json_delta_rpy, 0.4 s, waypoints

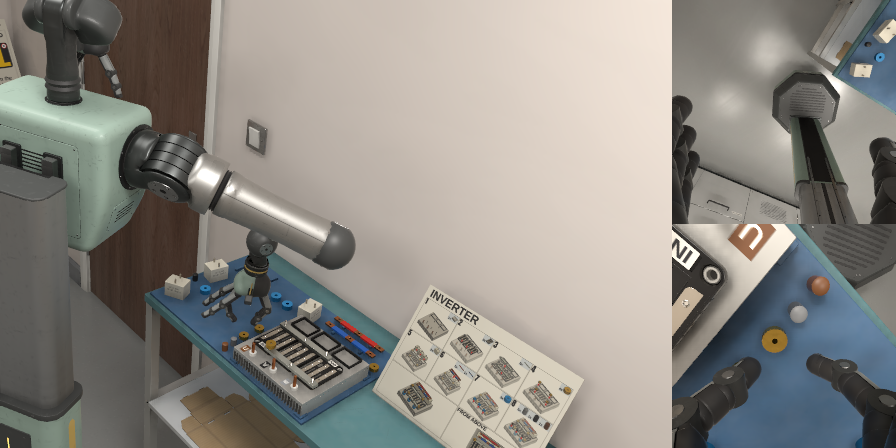R 337 -302 74, -5 9 -99, -37 92 11, 33, tips 0 -27 145, 23 99 132, 0 25 146, -23 102 129. L 438 210 547, 0 0 -100, 0 -100 0, 126, tips 0 76 145, 23 -74 147, 0 -74 147, -23 -74 147. Base. Camera -1084 -878 1239, 84 22 -49, 33 -93 14

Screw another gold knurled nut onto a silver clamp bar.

{"right": {"position": {"x": -2.1, "y": -3.9, "z": -45.3}, "rotation": {"roll": -0.1, "pitch": -0.4, "yaw": 1.2}, "grip": 0.26, "thumb": {"thumb_x": 0.0, "thumb_y": -0.1, "thumb_z": -0.1}, "index": {"index_x": 0.0, "index_y": 2.8, "index_z": -2.9}, "middle": {"middle_x": 0.0, "middle_y": 0.1, "middle_z": -0.1}, "ring": {"ring_x": 0.0, "ring_y": -0.2, "ring_z": 0.4}}, "left": {"position": {"x": -0.3, "y": -0.3, "z": 0.2}}, "base": {"forward": 0.0, "left": 0.1, "turn_left": 0.0}}
